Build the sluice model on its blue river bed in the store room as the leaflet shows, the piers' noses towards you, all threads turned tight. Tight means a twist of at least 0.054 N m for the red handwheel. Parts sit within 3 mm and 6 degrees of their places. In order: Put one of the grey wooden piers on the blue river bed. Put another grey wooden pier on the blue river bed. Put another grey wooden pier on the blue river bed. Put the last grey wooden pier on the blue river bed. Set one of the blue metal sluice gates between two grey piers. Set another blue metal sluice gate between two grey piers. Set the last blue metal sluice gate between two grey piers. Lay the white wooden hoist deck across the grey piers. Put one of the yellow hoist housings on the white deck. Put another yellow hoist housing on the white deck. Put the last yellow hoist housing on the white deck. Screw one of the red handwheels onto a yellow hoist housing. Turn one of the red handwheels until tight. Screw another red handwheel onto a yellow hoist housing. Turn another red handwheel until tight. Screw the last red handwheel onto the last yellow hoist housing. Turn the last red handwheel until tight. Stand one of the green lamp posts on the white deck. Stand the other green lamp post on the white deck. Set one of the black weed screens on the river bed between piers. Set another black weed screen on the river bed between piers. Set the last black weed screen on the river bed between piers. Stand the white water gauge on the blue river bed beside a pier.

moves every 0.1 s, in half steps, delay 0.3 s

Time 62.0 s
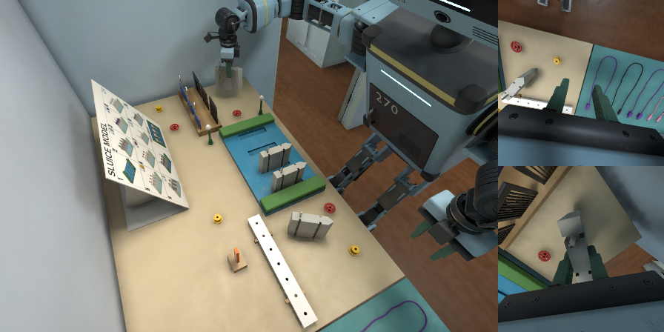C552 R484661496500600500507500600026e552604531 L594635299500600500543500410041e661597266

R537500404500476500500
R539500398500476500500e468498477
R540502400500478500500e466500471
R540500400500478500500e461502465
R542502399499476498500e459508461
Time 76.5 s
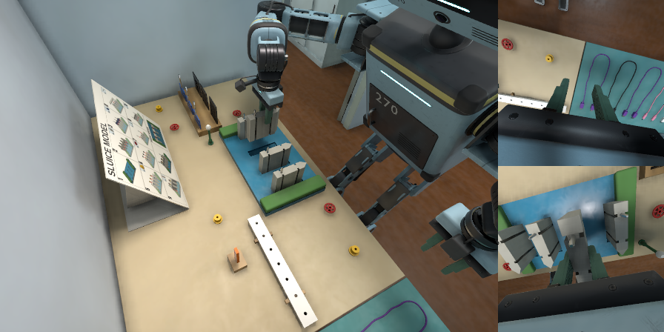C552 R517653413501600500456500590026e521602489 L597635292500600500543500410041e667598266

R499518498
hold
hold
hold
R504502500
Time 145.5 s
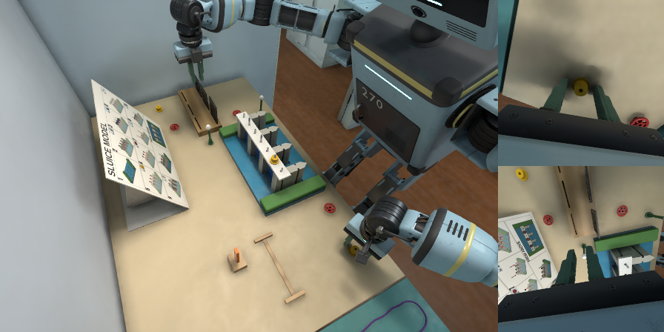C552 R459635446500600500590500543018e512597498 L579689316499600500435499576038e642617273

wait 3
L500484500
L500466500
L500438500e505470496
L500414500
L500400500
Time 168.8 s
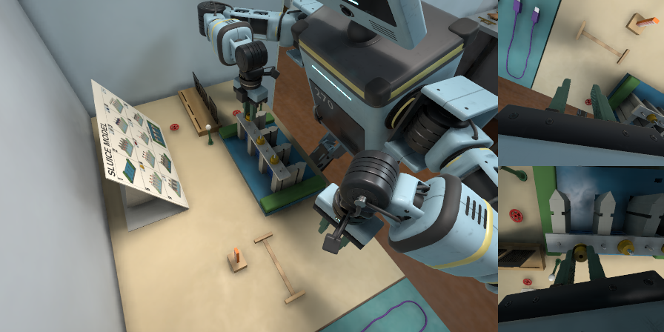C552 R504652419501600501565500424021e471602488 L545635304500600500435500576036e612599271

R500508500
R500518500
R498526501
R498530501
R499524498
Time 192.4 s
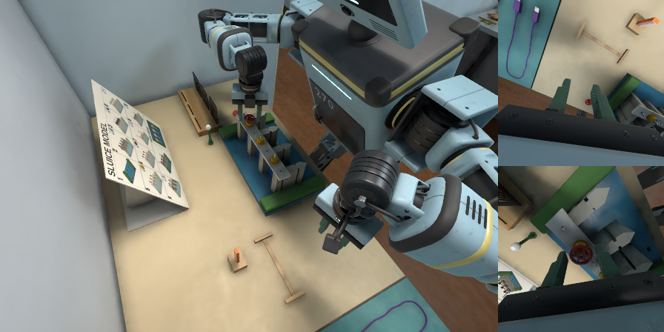C552 R504655419501600501600499508048e471608487 L545635304500600500435500576036e612598271

R498500501500394500500e500496504
R498500501500394500500
R500500500499394498500
R502500499501394497500
R500500500500394500500e500496500
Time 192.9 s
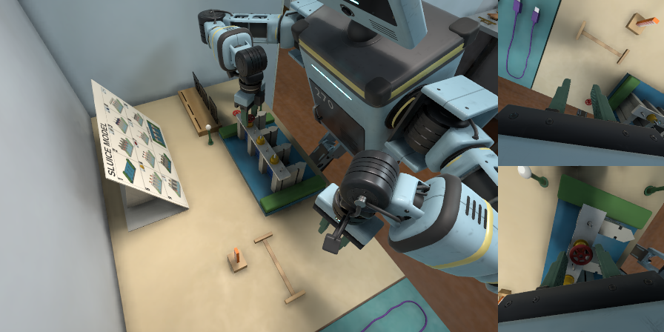C552 R504655419501600501544499590048e471608487 L545635304500600500435500576036e612598271

R500500500500392500500
R500500500500392500500
R500500500500392500500
R500500500500396500500e500498500
R500500500500410500500
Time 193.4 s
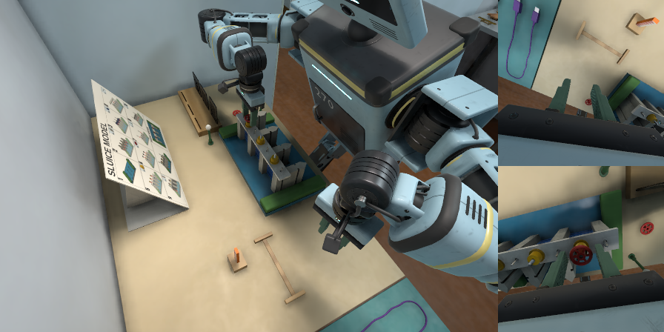C552 R504655419501600501447500585048e471608488 L545635304500600500435500576036e613598271

R500500500500428500497
R500500500500460500500
R500500500500488500497
hold
R500500500500500500497
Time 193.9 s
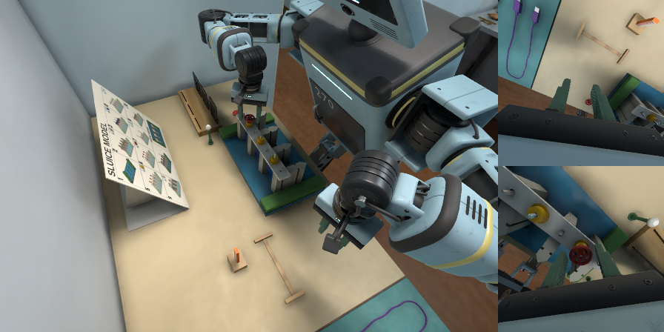C552 R504655419501600501401501512045e471608487 L545635304500600500435500576036e613598271

hold
R500500500500500500497
hold
R500500500500500500497
hold
R500500500500506500500
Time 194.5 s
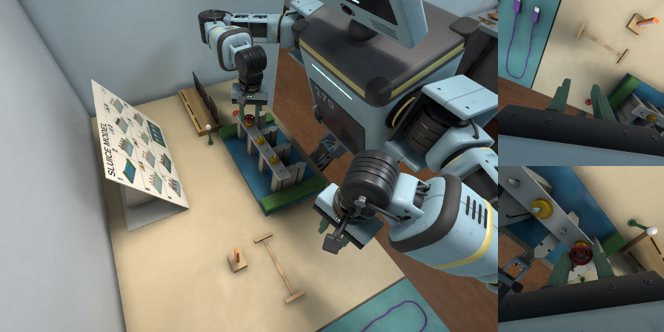C552 R504655419501600501400501506037e471608487 L545635304500600500435500576036e613598271

R500500500500530500500
R500500500500558500500
R500500500500582500500e499494498
R500500500500600500500
R500500500500606500500
R500500500500606500500
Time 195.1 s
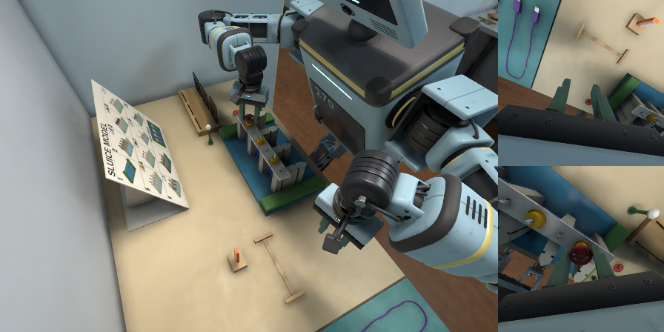C552 R504655419501600501407501536037e471609487 L545635304500600500435500576036e613598271

R500500500500606500500e500496500
R500500500500606500500
R500500500500608500500
R500500500500608500500
R500500500500606500500e501494502
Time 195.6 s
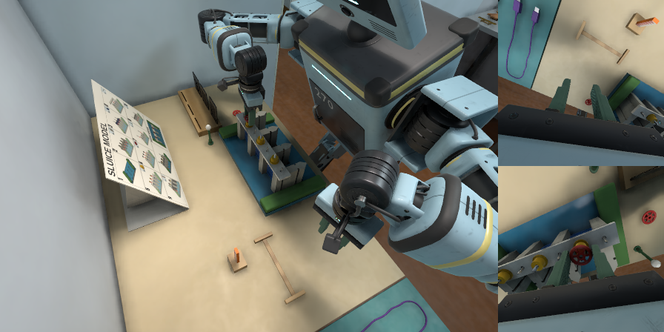C552 R504655419501600501481499598037e471608487 L545635304500600500435500576036e612599271

R500500500501606502500
R500500500501608502500
R502500499498606501500
R500500500498606501500e501498502
R500500500500606500500
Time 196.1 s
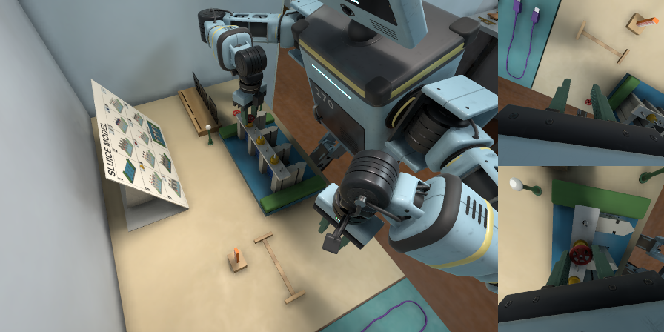C552 R504655419501600502574498567037e471607487 L545635304500600500435500576036e612598271

R500500500500606500500
R499500498500606500500e500496500
R500500500500608500500
R500500500501608502500
R500500500501606502500
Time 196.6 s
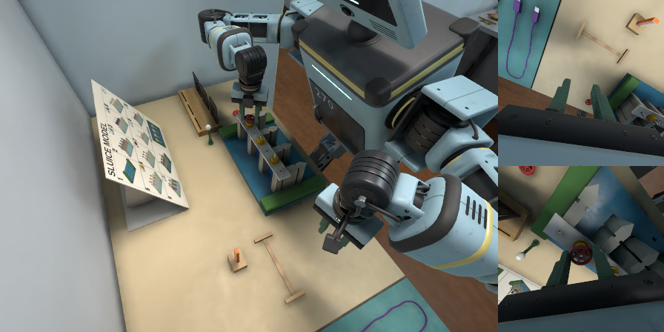C552 R504655419501600501596499473037e471608487 L545635304500600500435500576036e612598271

R500500500500604500500e500496500
R500500500500592500500
R500500500500572500500
R500500500500540500500
R500500500500514500511
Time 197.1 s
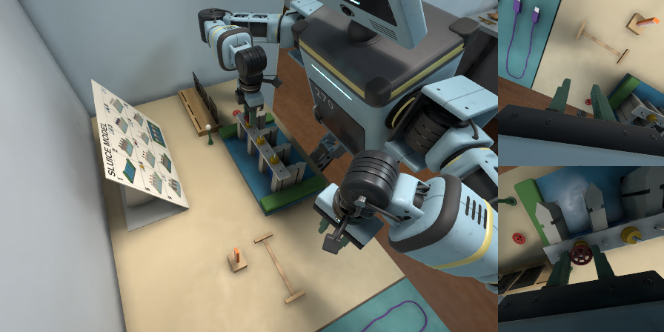C552 R504655419501600501528501404037e471607487 L545635304500600500435500576036e612598271

hold
hold
hold
hold
hold
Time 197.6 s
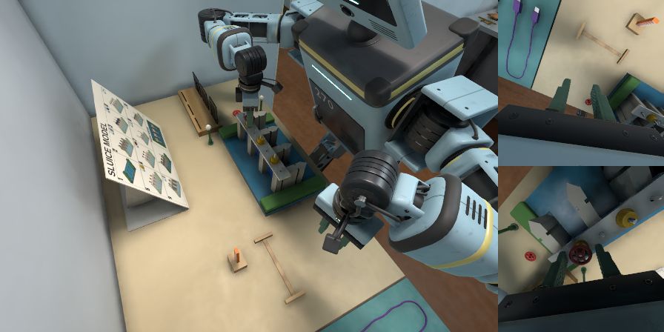C552 R504655419501600501503501400048e471607488 L545635304500600500435500576036e612598271

R500500500500470500500
R500500500500438500500
R500500500500414500500e500496500
R500500500500400500500
R500500500500394500500
R500500500500394500500
R500500500500394500500e500496500
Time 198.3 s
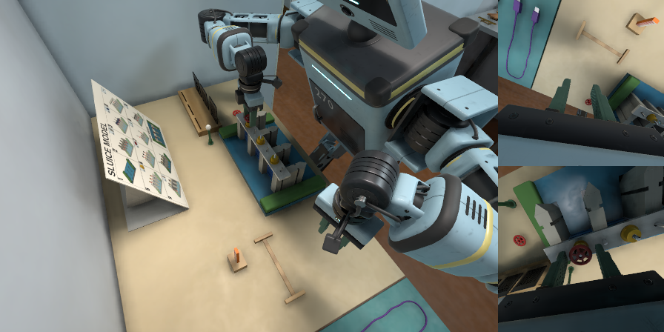C552 R504655419501600501542500409048e471607487 L545635304500600500435500576036e612598271

R500500500500394500500
R500500500500394500500
R500500500499394498500
R500500500499394498500e501498502
R498500501500394500500
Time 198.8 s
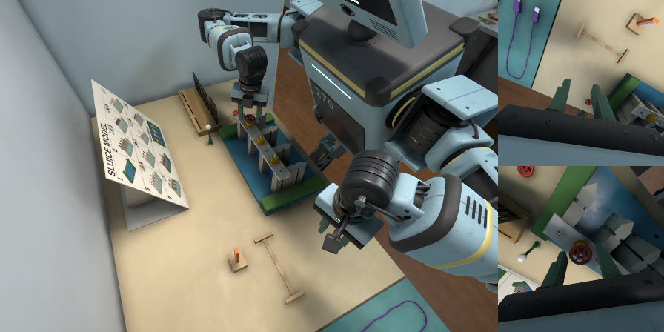C552 R504655419501600501599500488048e471607487 L545635304500600500435500576036e612598271

R500500500500392500500
R500500500500394500500
R500500500500394500500e500496500
R500500500500392500500
R500500500500394500500
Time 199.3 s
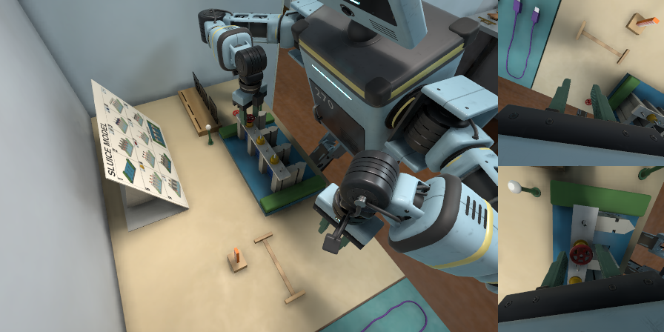C552 R504655419501600501562499579048e471608488 L545635304500600500435500576036e612598271

R500500500502394499500
R499500498502394499500e498496496
R499500498500392500500
R498500501500394500500
R499500503500396500500
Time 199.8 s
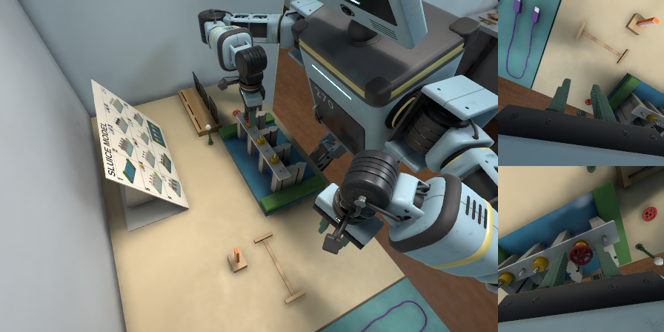C552 R504655419501600501465499594048e471608487 L545635304500600500435500576036e612598271

R500500500500408500500e499498503
R500500500500428500497
R500500500500460500500
R500500500500486500497
hold
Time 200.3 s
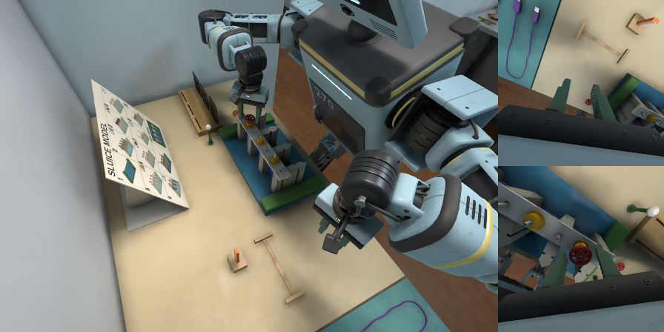C552 R504655419501600501403501524048e471608488 L545635304500600500435500576036e612598271

R500500500500500500497
hold
R500500500500502500497
hold
R500500500500500500497
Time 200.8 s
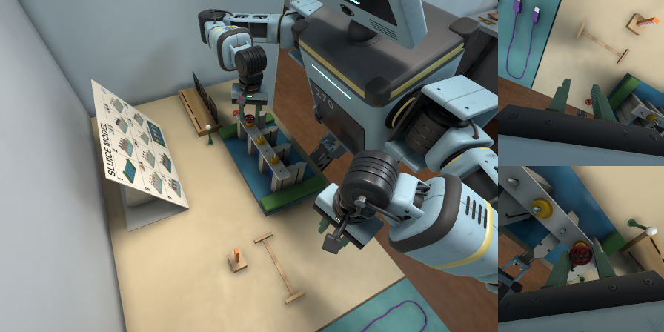C552 R504655419501600501400501505039e471608488 L545635304500600500435500576036e612598271

hold
R500500500500504500500
R500500500500530500500
R500500500500558500500
R500500500500582500500e500496500
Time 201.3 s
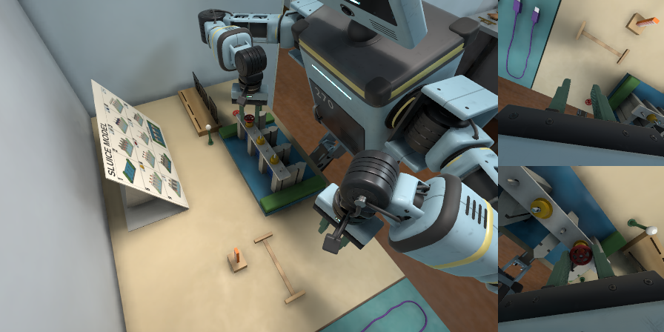C552 R504655419501600501400501506037e471608488 L545635304500600500435500576036e612598271

R500500500500598500500
R500500500500606500500
R502500499500608500500
R502500499500608500500e499496498
R500500500500606500500
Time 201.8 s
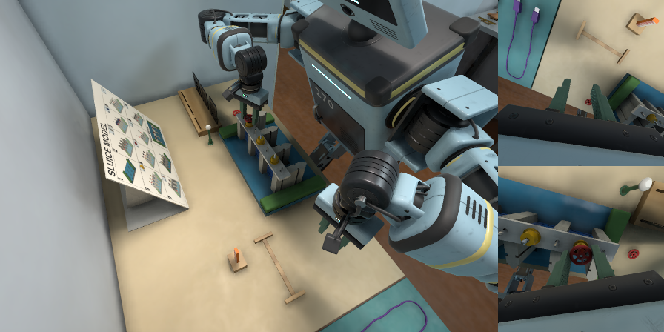C552 R504655419501600501428500569037e471608487 L545635304500600500435500576036e612598271

R500500500498606501500
R500500500498606501500
R500500500500606500500e500496500
R500500500500608500500
R500500500498608501500
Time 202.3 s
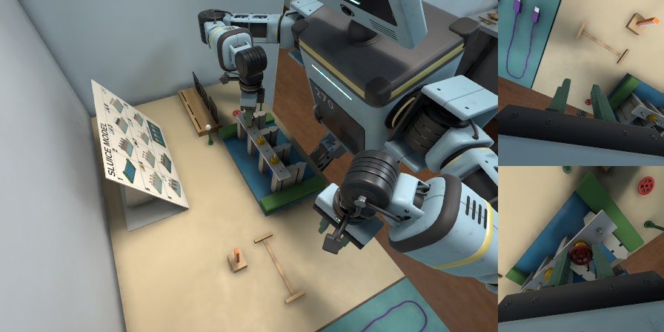C552 R504655419501600501522499598037e471608487 L545635304500600500435500576036e612598271

R500500500498606501500e502498504
R500500500500606500500
R499500498500606500500
R502500499501608502500e497496499
R500500500501606502500
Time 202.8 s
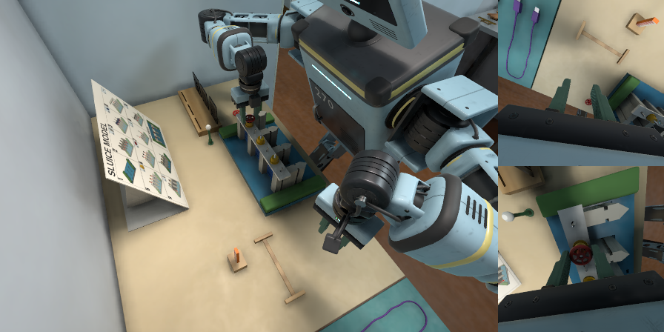C552 R504655419501600501594499533037e471608488 L545635304500600500435500576036e612598271

R500500500500606500500
R500500500500608500500
R500500500501606502500e499496498
R500500500501604502500
R500500500500592500500
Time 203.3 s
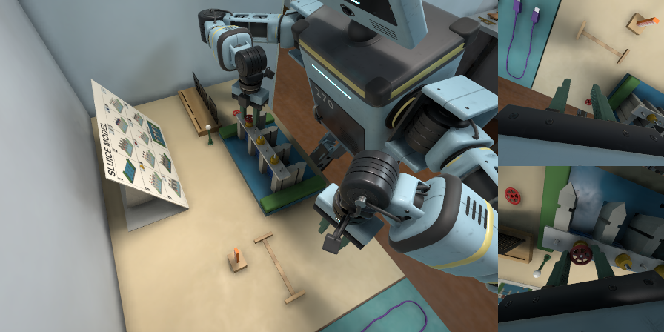C552 R504655419501600501577499437037e471608488 L545635304500600500435500576036e612598271

R500500500500574500508
R500500500500542500500
R500500500500514500514
R500500500500502500511
hold
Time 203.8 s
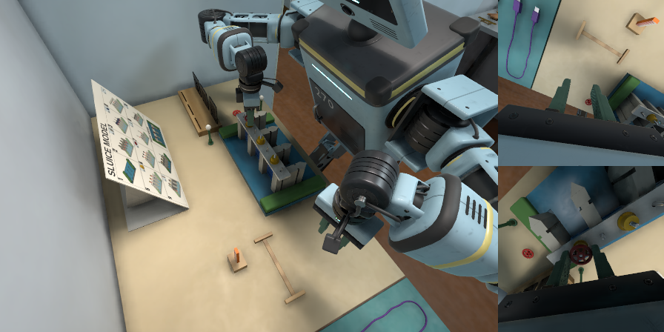C552 R504655419501600501505501400037e471608487 L545635304500600500435500576036e613598271

hold
hold
R500500500500500500508
hold
hold
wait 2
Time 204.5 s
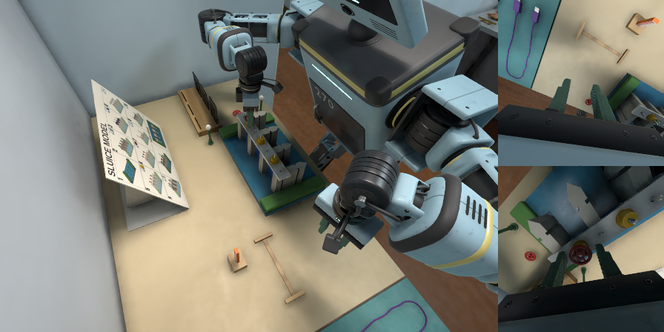C552 R504655419501600501503501400049e471608487 L545635304500600500435500576036e613598271

R500492500
R500482500500500500503
R500466500e497474499
R503456501500500500497e498468496
R503464501e499474498
R500476500e499486498
hold
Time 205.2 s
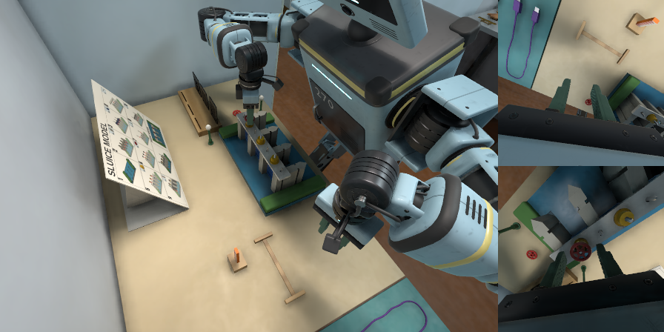C552 R504651419501600501503501400052e471605487 L545635304500600500435500576036e612598271

R500496500500500500497
hold
R500500500
hold
hold
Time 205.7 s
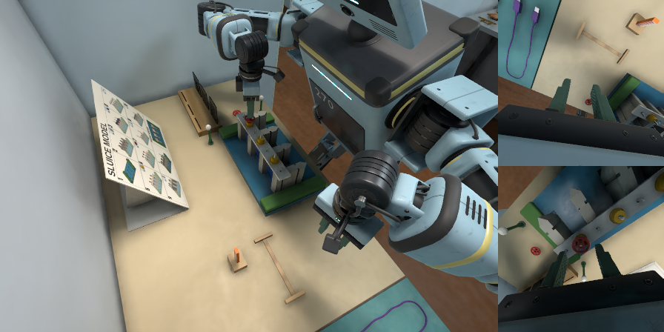C552 R504645419501600501503501400048e470601487 L545635304500600500435500576036e612598271

B496501500
B486505500
B473510500
B460515500
B451519500
B447520500
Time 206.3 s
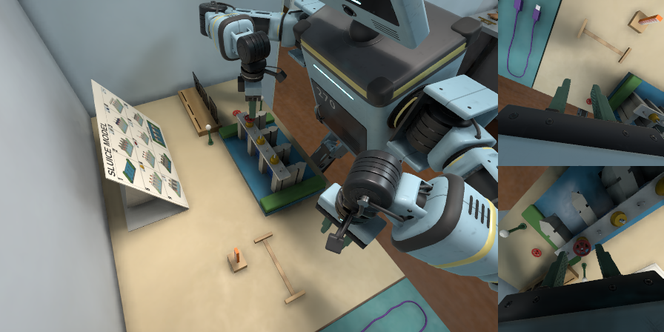C552 R507646419501600501503501400048e473601487 L548635304500600500435500576036e615598271

B448520500
B453518500
B462514500
B474509500
B489504500
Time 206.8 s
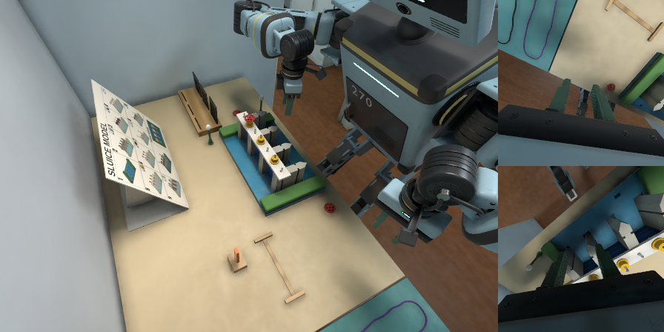C552 R538645422501600501503501400048e501601489 L578635307500600500435500576036e643598273

hold
hold
hold
hold
hold
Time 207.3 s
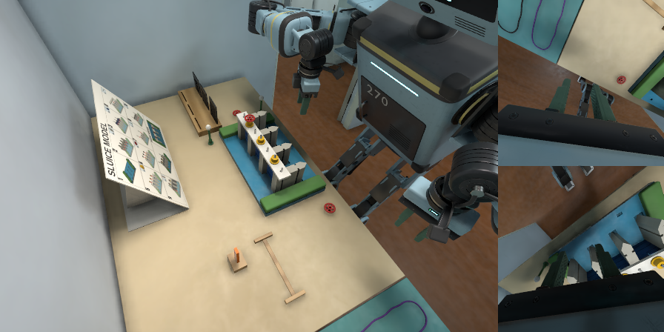C552 R547646423501600501503501400048e514601491 L588635308500600500435500576036e656598275

hold
hold
hold
hold
R500486500
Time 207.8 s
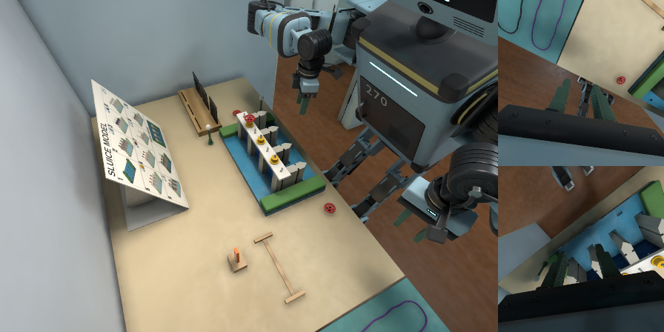C552 R547645423501600501503501400048e513601491 L588635308500600500435500576036e655598275

R498474501500498500500
R495472504500488500500
R489480509500478500504
R478494516500464500500
R472508521500450500500
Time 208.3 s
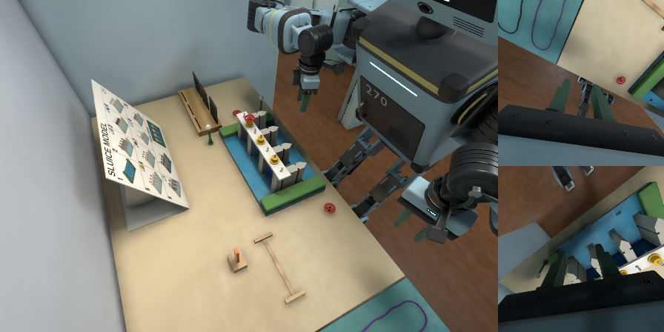C552 R547642423501600501505501400048e513600491 L588635308500600500435500576036e655598275

R467516525500440500500
R464518528500436500500
R464516528500436500500
R465516526500436500500e517508539
R465516526501436502500e517504539
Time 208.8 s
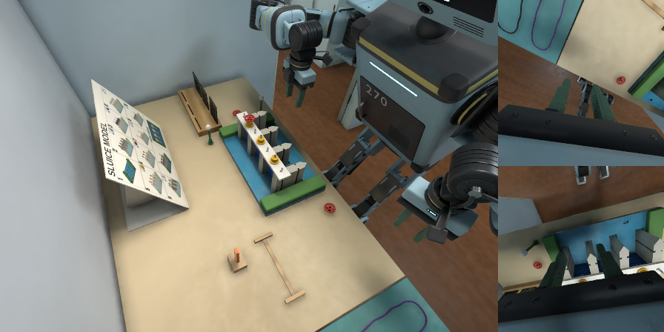C552 R540642428501600501547500412052e515602498 L588635308500600500435500576036e655598275

R464516527501434502504
R464518527500434500500
R464518527500436500500
R464516527500436500500
R465516526500434500500
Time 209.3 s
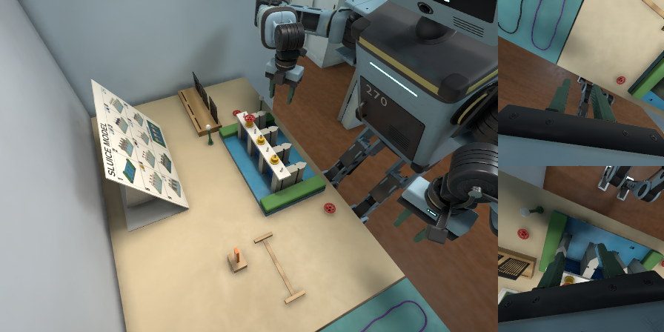C552 R530647436501600501589500455056e520605509 L588635308500600500435500576036e655598275

R466516528500434500500
R465516526501436502500
R465516526501436502500e516496522
R464516527500436500504
R464516527500436500500
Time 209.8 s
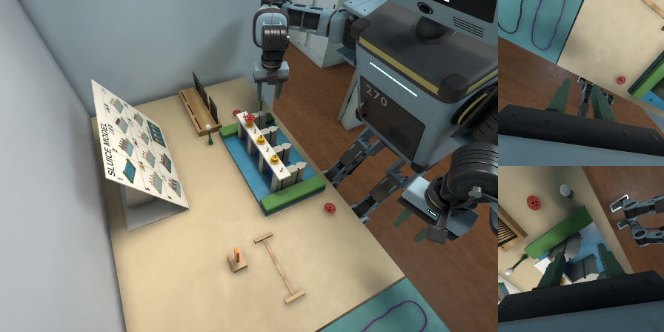C552 R520652443501600501599499516056e525608518 L588635308500600500435500576036e655598275

R466518528500434500500
R466516528500434500500
R465516526501436502500
R464516527501436502500
R464516527502434499500
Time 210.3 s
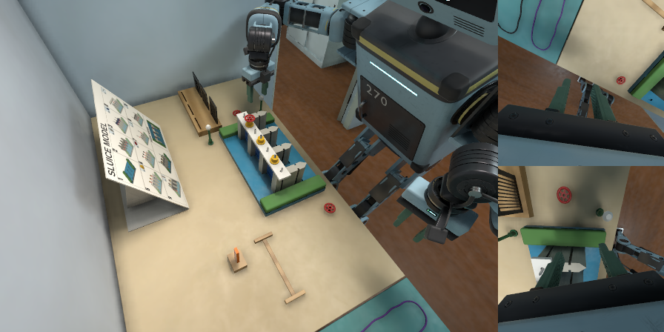C552 R511656451501600500571499570060e530608524 L588635308500600500435500576036e655598275

R465516526502436499500
R465516526500436500504
R466516528500434500500
R466518528501436502500e505492507
R466524523501442502500e505498507
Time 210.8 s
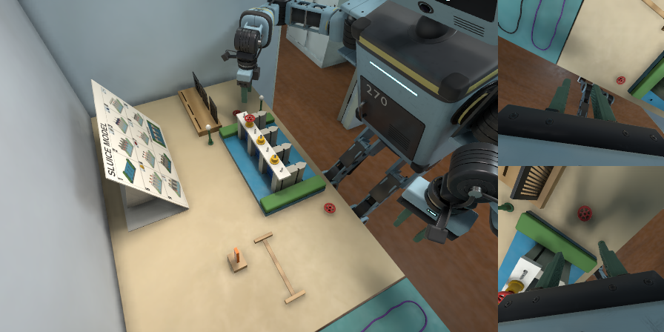C552 R501661458501600501518499598061e532609527 L588635308500600500435500576036e655598275

R470532522501448502500e503506503
R480550515500462500500
R489562509500476500503
R493554503
R498538501500498500497
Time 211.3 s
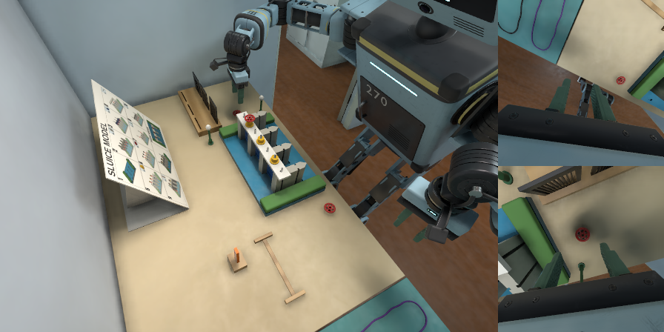C552 R492668465500600501464499593064e534609529 L588635308500600500435500576036e655598275

R500520500
hold
hold
hold
hold
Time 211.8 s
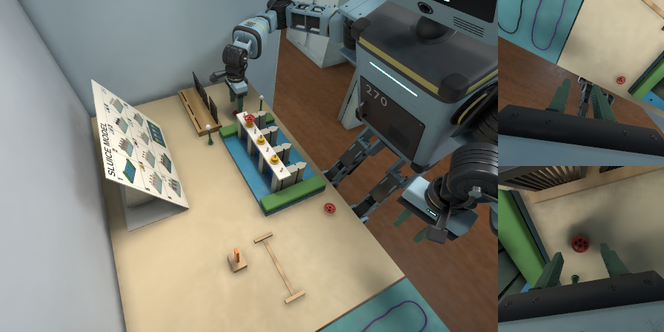C552 R491679465500600500457500590063e534612528 L588635308500600500435500576036e655598275

R502510499500500500503
R502524499
R502540499
R502548499499500498500
R502540499499500498503
R500526500500498500503
R500512500500500500496
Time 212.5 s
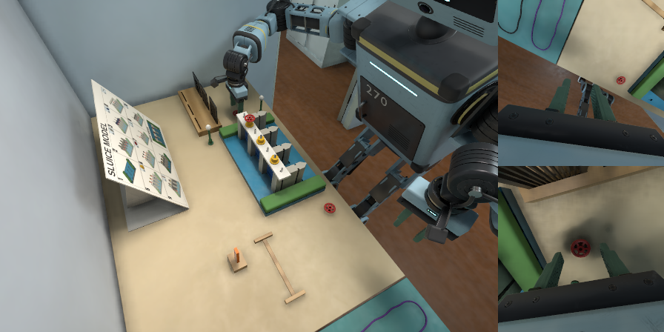C552 R492685465501600501457500590063e534614527 L588635308500600500435500576036e655598275

R500504500500500500500
hold
R500500500500500500460
R500500500500500500460
R500500500500500500460
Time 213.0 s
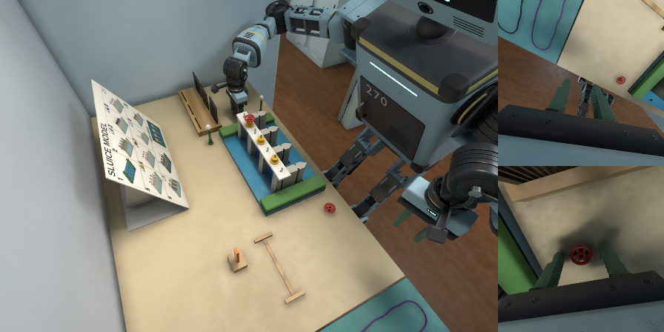C552 R492690465501600500457500590062e533616526 L588635308500600500435500576036e655598275

R500500500500500500463
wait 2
R500484500
R500464500
R500436500
R503412501
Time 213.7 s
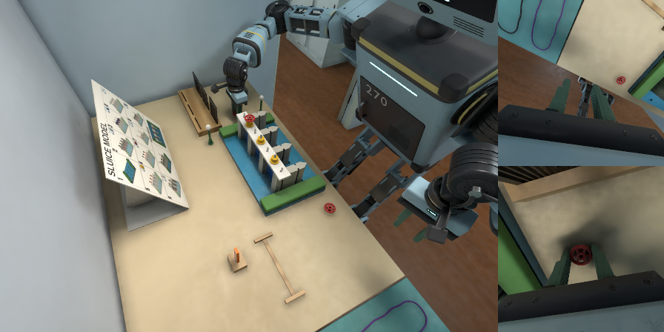C552 R492690465501600500457500590036e533616526 L588635308500600500435500576036e655598275

R503398501
R502392499e500466504
R501390497
R502396495
R508416483500494500500
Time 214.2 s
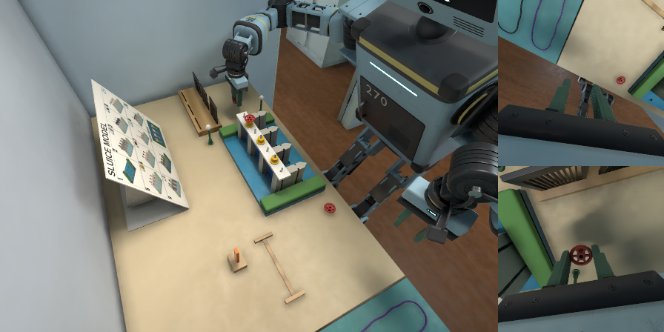C552 R492671465501600500457500590036e534610529 L588635308500600500435500576036e655598275

R514436466500488500500
R520462439500480500500
R527484416500472500500
R533496403499468498500
R535500398499466498500e455500426
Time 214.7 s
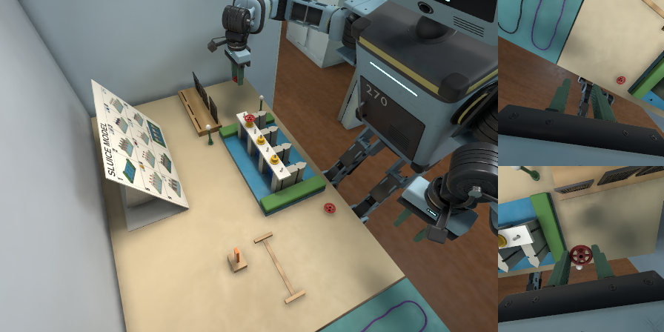C552 R493646461500600500453500588036e532604526 L588635308500600500435500576036e655598275

R536502395500464500500e456498419
R536502395500464500500e460500417
R537504395500464500500
R537502395498466501500
R535500398498466501500
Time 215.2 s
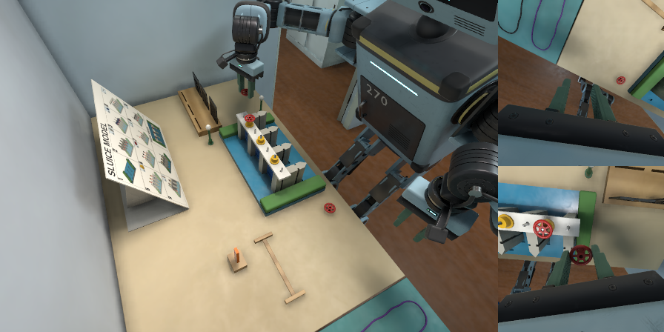C552 R502644435501600500428500570036e519604508 L588635308500600500435500576036e655598275

R533502403498468501500
R529506420498474501500
R521512443500480500500
R513520468499488498500
R503524488
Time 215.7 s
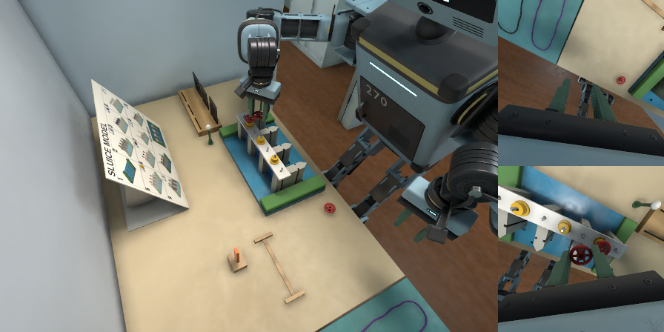C552 R511644407501600500409501542036e512605482 L588635308500600500435500576036e655598275

R500518496
hold
R500500500
hold
hold
